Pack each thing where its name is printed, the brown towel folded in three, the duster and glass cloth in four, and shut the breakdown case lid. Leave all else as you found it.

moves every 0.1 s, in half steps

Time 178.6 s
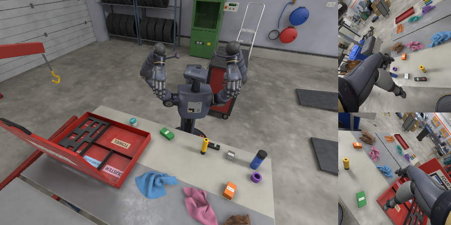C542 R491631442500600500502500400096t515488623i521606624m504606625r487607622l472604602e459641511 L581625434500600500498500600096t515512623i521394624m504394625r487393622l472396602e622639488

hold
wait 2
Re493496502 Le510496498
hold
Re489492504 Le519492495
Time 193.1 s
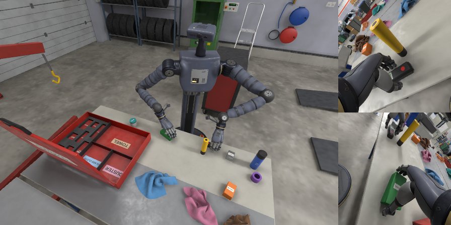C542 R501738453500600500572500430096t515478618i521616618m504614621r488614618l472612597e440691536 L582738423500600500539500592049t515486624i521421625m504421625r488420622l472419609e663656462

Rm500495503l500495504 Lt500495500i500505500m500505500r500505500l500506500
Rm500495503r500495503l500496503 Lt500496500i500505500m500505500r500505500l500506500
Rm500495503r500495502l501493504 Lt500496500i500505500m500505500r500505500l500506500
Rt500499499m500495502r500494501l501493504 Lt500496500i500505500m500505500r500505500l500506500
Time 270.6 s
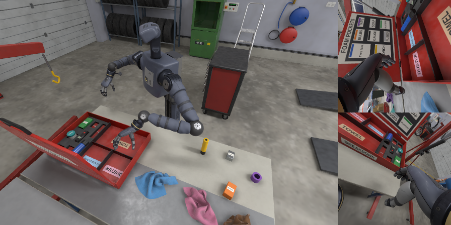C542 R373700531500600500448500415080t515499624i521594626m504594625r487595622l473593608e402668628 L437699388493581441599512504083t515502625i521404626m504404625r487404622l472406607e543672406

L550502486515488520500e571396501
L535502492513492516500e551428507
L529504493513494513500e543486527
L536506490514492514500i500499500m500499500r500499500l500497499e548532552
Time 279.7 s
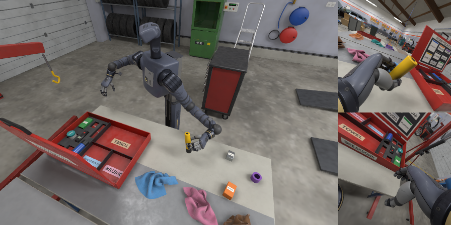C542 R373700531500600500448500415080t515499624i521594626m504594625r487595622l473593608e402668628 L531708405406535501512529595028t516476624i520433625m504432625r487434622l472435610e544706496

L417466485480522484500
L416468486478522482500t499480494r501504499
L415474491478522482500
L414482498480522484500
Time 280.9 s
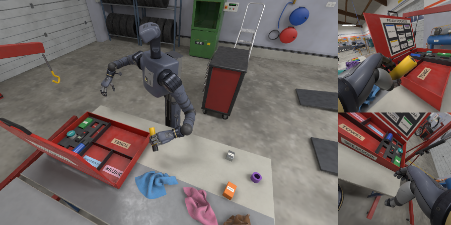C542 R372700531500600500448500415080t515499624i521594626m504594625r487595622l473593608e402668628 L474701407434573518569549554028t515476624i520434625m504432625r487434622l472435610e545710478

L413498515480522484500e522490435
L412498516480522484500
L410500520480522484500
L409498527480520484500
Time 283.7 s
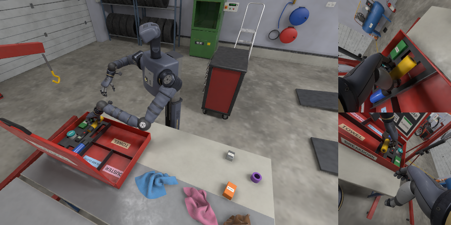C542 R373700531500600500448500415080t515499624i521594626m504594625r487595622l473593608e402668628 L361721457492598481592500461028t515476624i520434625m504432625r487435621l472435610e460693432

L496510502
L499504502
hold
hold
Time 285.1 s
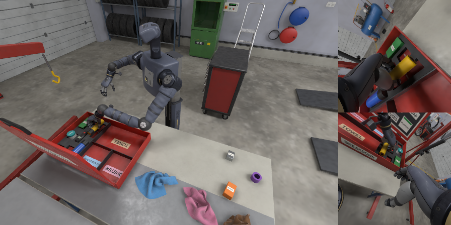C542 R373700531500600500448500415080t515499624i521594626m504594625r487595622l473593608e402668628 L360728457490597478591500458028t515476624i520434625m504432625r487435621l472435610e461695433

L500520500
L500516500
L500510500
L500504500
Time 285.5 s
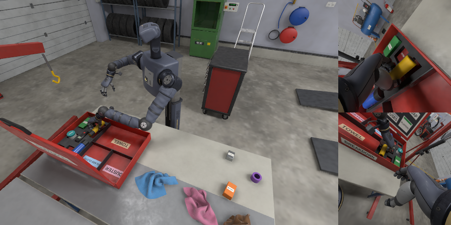C542 R372700531500600500448500415080t515499624i521594626m504594625r487595622l473593608e402668628 L360733457490597478591500458028t515476624i520434625m504432625r487435621l472435610e461696434

hold
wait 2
L502500501
L502502501
L501506498
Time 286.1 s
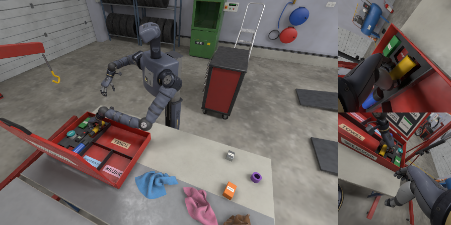C542 R373700531500600500448500415080t515499624i521594626m504594625r487595622l473593608e402668628 L360733457490597478591500458028t515476624i520434625m504432625r487435621l472435610e462696434

L501508498
L500506500
L500504500
L502504501
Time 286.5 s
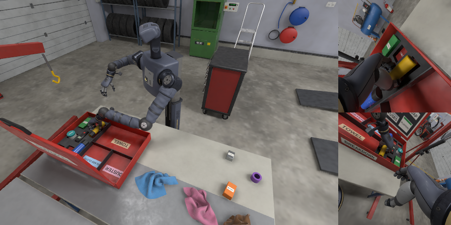C542 R373700531500600500448500415080t515499624i521594626m504594625r487595622l473593608e402668628 L360735457490597478591500458028t515476624i520434625m504432625r487435621l472435610e462696434

hold
hold
hold
Lt499490498i500505499m500503499r500502499
Lt500499500i500501500m500501500r500501500
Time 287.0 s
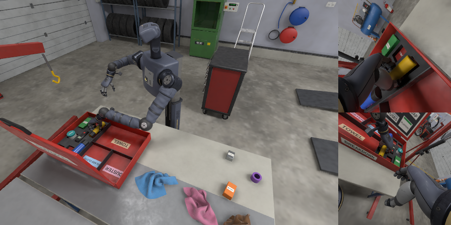C542 R373700531500600500448500415080t515499624i521594626m504594625r487595622l473593608e402668628 L360736457490597478591500458028t515476624i520434625m504432625r487434621l472435610e462697434

Lt500501500i500498500m500498500r500498500l500498500
Lt500502500i500497500m500497500r500497500l500497500
Li500498500
Lr500499500
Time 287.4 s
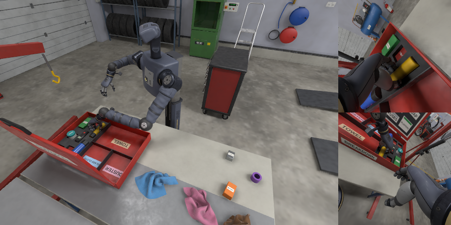C542 R373700531500600500448500415080t515499624i521594626m504594625r487595622l473593608e402668628 L360735457490597478591500458034t515479624i521431625m504429625r487432621l472432610e462697434

Lt500501500i500498500m500498500r500497500l500497500
Li500497500m500498500r500495500l500491500
Lm500498500r501495500
Li500498500l500495499
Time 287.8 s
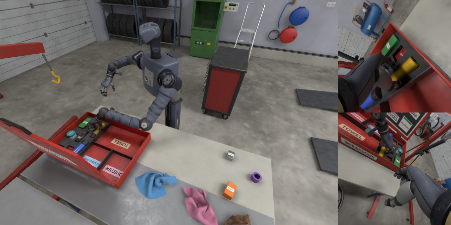C542 R373700531500600500448500415080t515499624i521594626m504594625r487595622l473593608e402668628 L360735457490597478591500458037t515480624i521428625m504427625r487427621l472424610e462696434

Lt500503500i500496500m500496500r501496500l500496499
Lr500497500
hold
hold
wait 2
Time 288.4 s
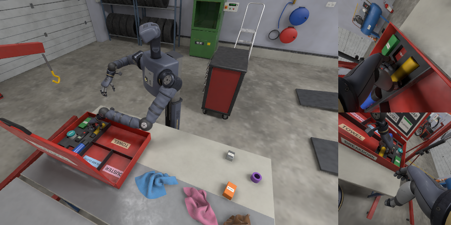C542 R373700531500600500448500415080t515499624i521594626m504594625r487595622l473593608e402668628 L360735457490597478591500458044t515483624i521424625m504423625r487423621l472421609e462696434

L500496500
L500492500
L500484500
L501476498
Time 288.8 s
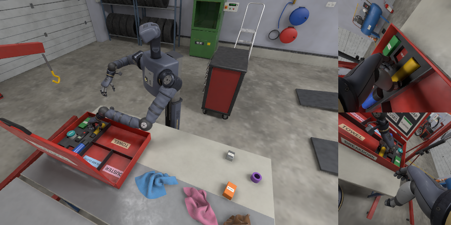C542 R373700531500600500448500415080t515499624i521594626m504594625r487595622l473593608e402668628 L360734457490597478591500458044t515483624i521424625m504423625r487423621l472421609e462696434

L503462497
L505450497
L513438493
L523434488501496498500
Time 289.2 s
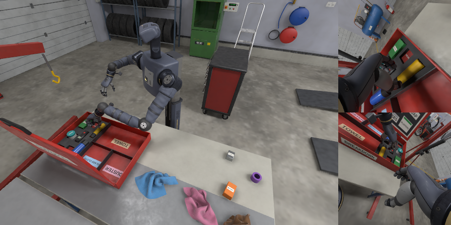C542 R372700531500600500448500415080t515499624i521594626m504594625r487595622l473593608e402668628 L362721456490597478591500458044t515483624i521424625m504423625r487423621l472421609e461694431

L537444473503490500500
L552458465503484500500
L566476453503478500500
L575488445504474498500
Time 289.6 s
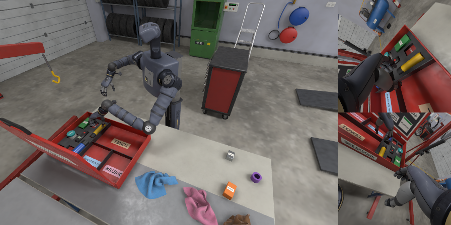C542 R373700531500600500448500415080t515499624i521594626m504594625r487595622l473593608e402668628 L374713448492597479596502471044t515483624i521424625m504423625r487423621l472421609e469694425

L579496440504472498500
L579498440504472498500
L579498440504472498500
L579498440504472498500
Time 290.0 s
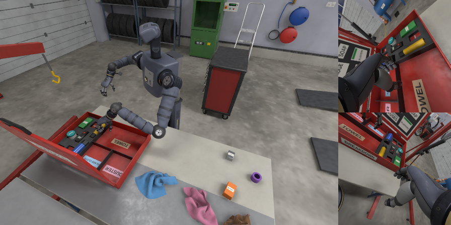C542 R373700531500600500448500415080t515499624i521594626m504594625r487595622l473593608e402668628 L392713435497598481600502492044t515483624i521424625m504423625r487423621l472421609e485697419

L581498442504472498500
L581496442505472497500
L581496442506472499500
L579498443506472499500t500501500i500498500m500499500r500499500l501499500
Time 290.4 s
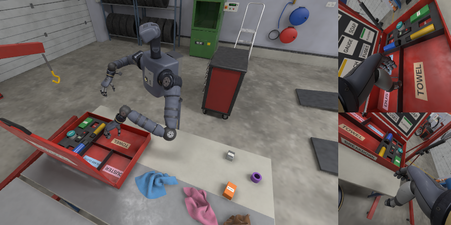C542 R373700531500600500448500415080t515499624i521594626m504594625r487595622l473593608e402668628 L409712422500599485599502513044t515483624i521424625m504423625r487423621l472421609e502697414

L582500446504472498500
L584500450503470500500t500503500i500497500m500498500r500497500l500498500
L586502454504468501500t500502500
L589504456503468503500t500503500i500497500m500497500r500497500l500497500
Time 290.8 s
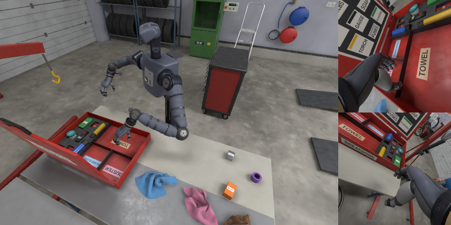C542 R373700531500600500448500415080t515499624i521594626m504594625r487595622l473593608e402668628 L428712411503599489593502536049t515485624i521421625m504421625r487421621l472419609e521694413

L591504458503468503500
L591504458503466503500t500503500i500497500m500497500r500497500l500497500
L590504459503466500500
L590504459503468500500t500503500i500497500m500497500r500497500l500498500
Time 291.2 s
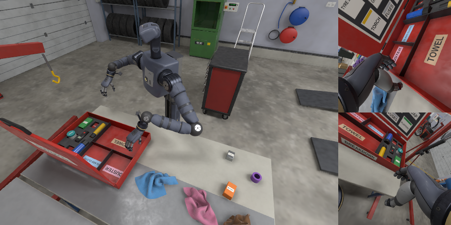C542 R373700531500600500448500415080t515499624i521594626m504594625r487595622l473593608e402668628 L448713402503600492582502558055t515488624i521418625m503418625r487418621l472416609e543686415

L591506458503468503500l500498500
L590506459503466503500t500503500i500497500m501497500r500497500l500497500
L591504460503466503500
L592504459503468503500t500503500i500497500m500497500r500497500l501500501
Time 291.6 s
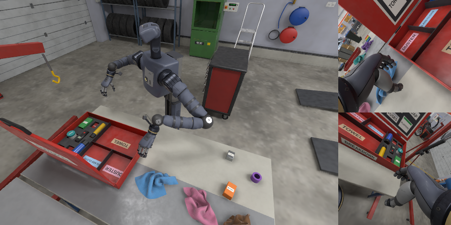C542 R373700531500600500448500415080t515499624i521594626m504594625r487595622l473593608e402668628 L468714393501600495565503576061t515491624i521415625m504415625r487415621l472413609e560680425

L592506459504468501500
L591506458503466500500t500504500i500497500m500497500r500497500l501500500
L591506458503466500500l500498500
L593508462504466501500i500498500m500498500r500498500l500497499
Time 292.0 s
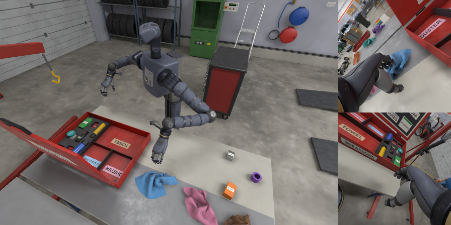C542 R373700531500600500448500415080t515499624i521594626m504594625r487595622l473593608e402668628 L488715384501600499544501590067t514494625i521412625m504412625r487412621l473411609e568682440

L595506469503466503500
L596506477502466501500r500499500l500497499e521502560
L596506490500468500500
L595506500500468500500
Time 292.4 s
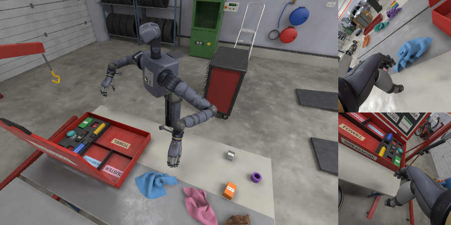C542 R373700531500600500448500415080t515499624i521594626m504594625r487595622l473593608e402668628 L506716380499600500523500597069t514495625i521411625m504411625r487411621l473408608e573683455

L597504504500466500500e499518574
L599504508501466498500e487528574
L598506510501468498500
L596506508500468497500
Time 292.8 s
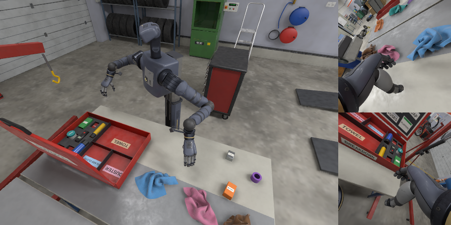C542 R373700531500600500448500415080t515499624i521594626m504594625r487595622l473593608e402668628 L530717382499600500495500600069t514495625i521411625m504411625r487411621l473408608e572687471

L599504508498466499500e480524551
L599504508500466500500e475528544
L598506510501468498500
L598506510501468498500
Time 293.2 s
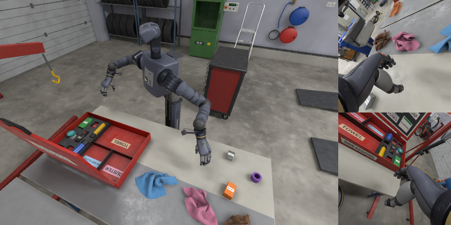C542 R373700531500600500448500415080t515499624i521594626m504594625r487595622l473593608e402668628 L549718383499600500473500596069t514495625i521411625m504411625r487411621l473408608e569690480

L599506508500466500500
L599504508498466499500
L598504510500468497500
L595506513501468498500
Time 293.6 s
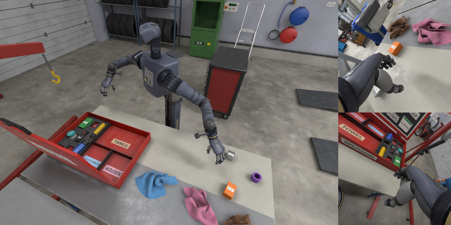C542 R373700531500600500448500415080t515499624i521594626m504594625r487595622l473593608e402668628 L573719386500600500447500585069t514495625i521411625m504411625r487411621l473408608e568690484

L589508518500470500500
L582512523500470500500
L574514529501472498500
L570516534500472497500e498498519
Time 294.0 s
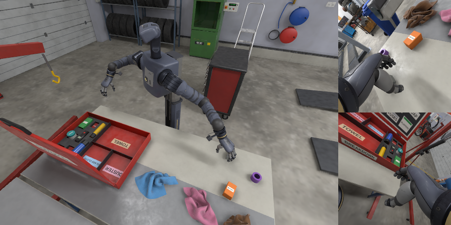C542 R373700531500600500448500415080t515499624i521594626m504594625r487595622l473593608e402668628 L591722391499600500430499572069t514495625i521411625m504411625r487411621l473408608e567690487

L569516535498472499500
L566516536500474500500
L560514531500476500500
L551514526501480498500
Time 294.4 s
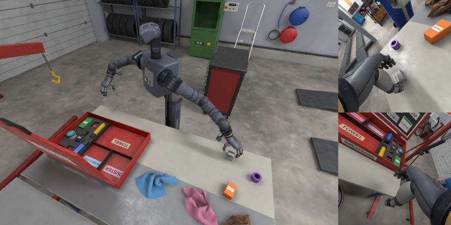C542 R373700531500600500448500415080t515499624i521594626m504594625r487595622l473593608e402668628 L605725398499600500418499557069t514495625i521411625m504411625r487411621l473408608e567690490

L536510519501486498500
L521506512500490500500
L509502505
hold
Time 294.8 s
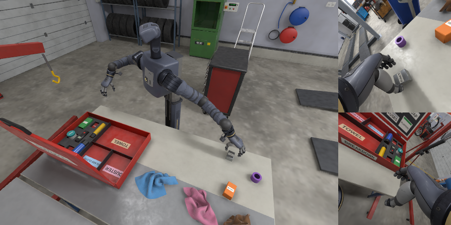C542 R373700531500600500448500415080t515499624i521594626m504594625r487595622l473593608e402668628 L609726400499600500414499552069t514495625i521411625m504411625r487411621l473408608e566690490

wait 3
L500504500l500501500
L499510502i500501500r500501500l500502501
L497520503t501495500i500504500m500502500
L497526503500500497500t501498500i500502500r500502500l500502501
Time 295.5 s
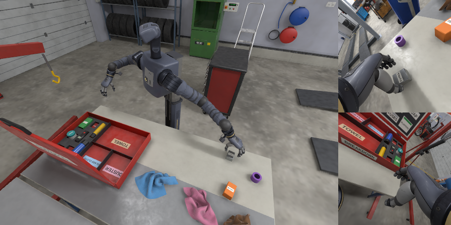C542 R373700531500600500448500415080t515499624i521594626m504594625r487595622l473593608e402668628 L609728400499600500414500552068t514495625i521412625m504411625r487411621l473409609e566691491

L499528502t501494500i500504500m500502500
L499526502t500501500i500501500m500501500r500502500l500502500
L499526502t500501500m500501500l499499500
L500524500t500501500m500501500r500502500l499500500
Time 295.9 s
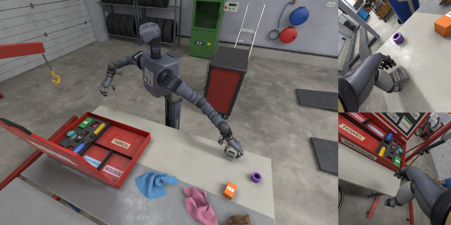C542 R373700531500600500448500415080t515499624i521594626m504594625r487595622l473593608e402668628 L608734401501600500414501552062t515492625i521415625m504413625r487413621l473411609e563693491

L500518500m500501500r500501500l500501500
L500510500l500501500
L502506501
hold
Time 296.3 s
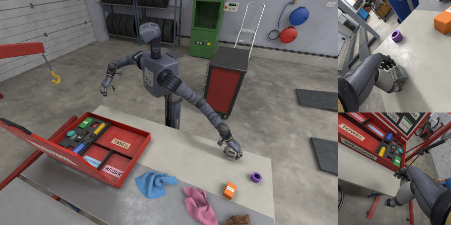C542 R373700531500600500448500415080t515499624i521594626m504594625r487595622l473593608e402668628 L609737401501600500415501552062t515492625i521415625m504414625r487414621l472412609e562694491

L500500500
Ll501500500
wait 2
Lt500496500i500506500m500505500r500505500l500505500
hold
Lt500496500m500505500r500505500l500504500
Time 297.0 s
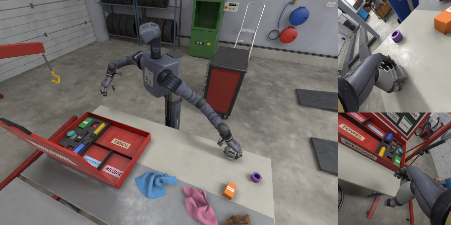C542 R373700531500600500448500415080t515499624i521594626m504594625r487595622l473593608e402668628 L609737401501600500414501552057t515490625i521418625m504417625r487417621l473415609e562694491

Lt500496500i500505500m500505500r500505500l500504500
Lt500496500i500505500m500505500r500505500l500505500
Lt500496500i500505500m500505500r500505500
Lt500496500i500505500m500505500r500505500l500504500
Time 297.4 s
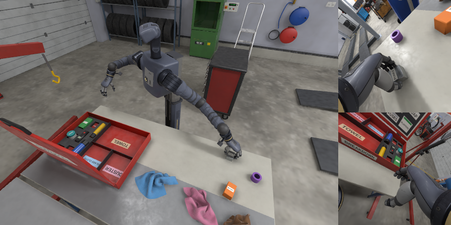C542 R373700531500600500448500415080t515499624i521594626m504594625r487595622l473593608e402668628 L609737401501600500414501552046t515485625i521424625m504423625r487423621l473421609e562694491

Lt500496500i500504500m500505500r500505500l500505500
Lt499500500i501500500m500505500r500505500
Lt500499500i501500500m500501500r500506500l500506500
Lt500492499i500503500r500501500l500505500
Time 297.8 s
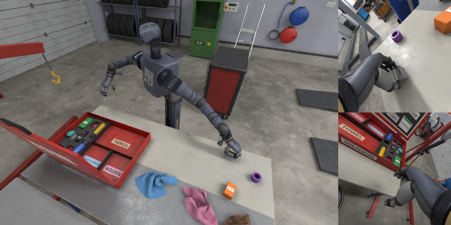C542 R373700531500600500448500415080t515499624i521594626m504594625r487595622l473593608e402668628 L609737401501600500414501552042t515485625i521427625m504428626r487429622l473427609e562694491

Lt501484497i499507499m500502499r500501500
Lt501481496i499509498m500504498r500503499
Lt500483497m500505498
Lt500483497i500511498m500507498r501504499l500502500
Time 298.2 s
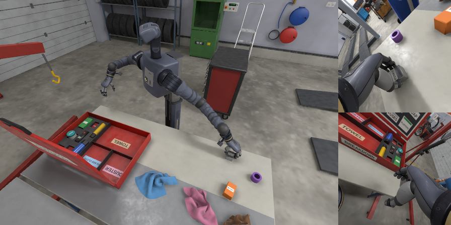C542 R373700531500600500448500415080t515499624i521594626m504594625r487595622l473593608e402668628 L609737401501600500414501552039t516482624i521427625m504428625r487429622l473430609e562694491

hold
hold
Lt499482497m500505499
hold
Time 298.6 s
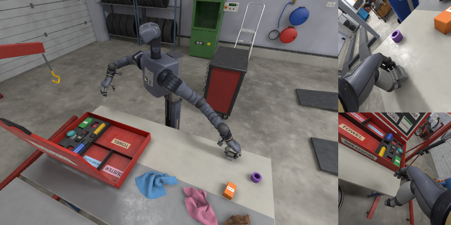C542 R373700531500600500448500415080t515499624i521594626m504594625r487595622l473593608e402668628 L609737401501600500414501552039t516482624i521428625m504428625r488429622l472432609e562694491

L500498500
L500494500
L498486499
L497476497
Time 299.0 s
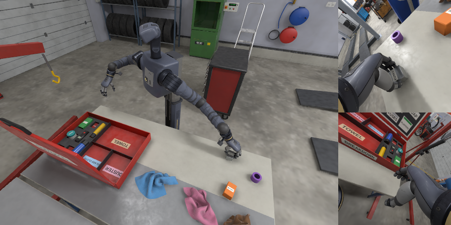C542 R373700531500600500448500415080t515499624i521594626m504594625r487595622l473593608e402668628 L608736401501600500414501552039t516482625i521428625m504428625r488429622l472432609e563694491

L488468493500504500500
L471462485500512500500
L453460475502518501500
L437460467502524501500e516484493
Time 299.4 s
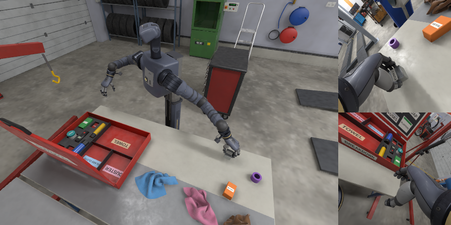C542 R373700531500600500448500415080t515499624i521594626m504594625r487595622l473593608e402668628 L601727397500600500420500560039t516482625i521428625m504428625r488429622l472432609e565692490

L428460462500528500500
L423458461500530500500
L419462463500532503500
L417468466500532503500
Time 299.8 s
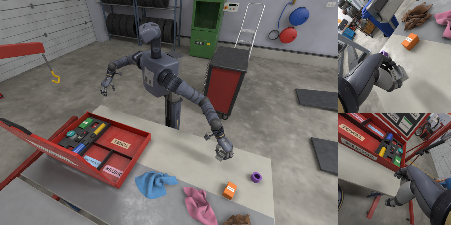C542 R373700531500600500448500415080t515499624i521594626m504594625r487595622l473593608e402668628 L584719389500600500436500577039t516482625i521428625m504428625r488429622l472432609e568689487

L413476474500532503500
L407484481500532500500
L405490487500532500500
L404492489499532502500e504498485
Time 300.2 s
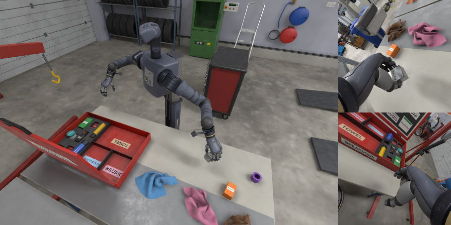C542 R373700531500600500448500415080t515499624i521594626m504594625r487595622l473593608e402668628 L563715385500600500457500590039t516482625i521428625m504428625r488429622l472432609e569689483

L404494489499532502500
L404494492502532501500
L404494492502532501500
L402492490499534502500
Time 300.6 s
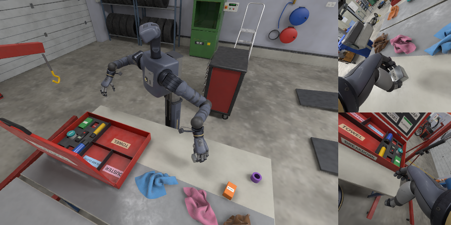C542 R373700531500600500448500415080t515499624i521594626m504594625r487595622l473593608e402668628 L545714383500600500477500597039t516482625i521428625m504428625r488429622l472432609e570689478

L402492490499534502500
L404494492502532501500
L405494490500532500500
L404494489500532500500e499496438
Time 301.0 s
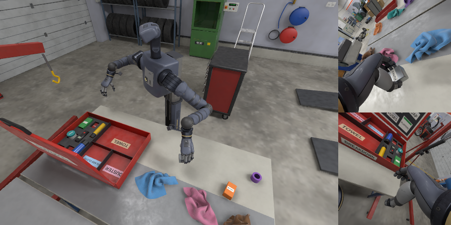C542 R373700531500600500448500415080t515499624i521594626m504594625r487595622l473593608e402668628 L523713381500600500501500600039t516482625i521428625m504428625r488429622l472432609e569690467

L402492490499532502500
L404492495500532503500
L406494501502532501500
L407494510500532500500
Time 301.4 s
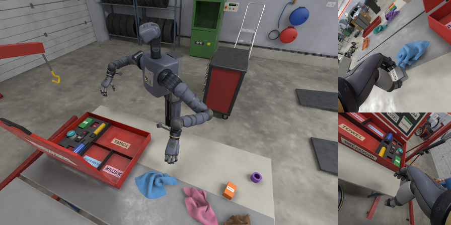C542 R373700531500600500448500415080t515499624i521594626m504594625r487595622l473593608e402668628 L502712380500600501526499597039t516482625i521428625m504428625r488429622l472432609e567689452

L408494521499532502500
L411494534499532502500
L413494541500530500500e485492449
L414494543502530501500e480490445
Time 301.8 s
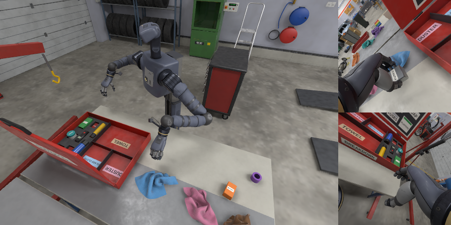C542 R373700531500600500448500415080t515499624i521594626m504594625r487595622l473593608e402668628 L480710388501600500550500586039t516482625i521428625m504428625r488429622l472432609e563688441

L414496543502532501500e472492442
L412496542500532503500e467494440
L412494542500530503500e458494438
L412494545500530500500e448496437
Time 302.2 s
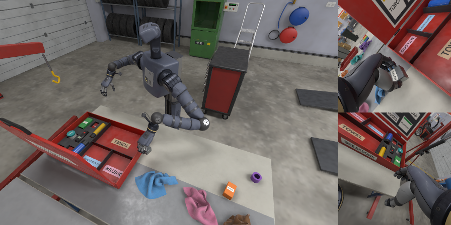C542 R373700531500600500448500415080t515499624i521594626m504594625r487595622l473593608e402669628 L463710396500600500567500574039t516482625i521428625m504428625r488429622l472432609e556687427

L412494545500532500500t498482496m501505499r499502500
L412496542502532501500
L412496542500530503500
L411494544500530503500t500482497i500510498r500504499
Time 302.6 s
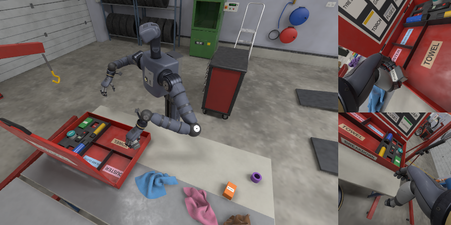C542 R373700531500600500448500415080t515499624i521594626m504594625r487595622l473593608e402668628 L442709407500600499584500554039t514482624i521428625m504428626r487428622l472432609e540688416

L411494546502532501500
L411494546502532501500
L412494545500532503500
L412494545500530503500
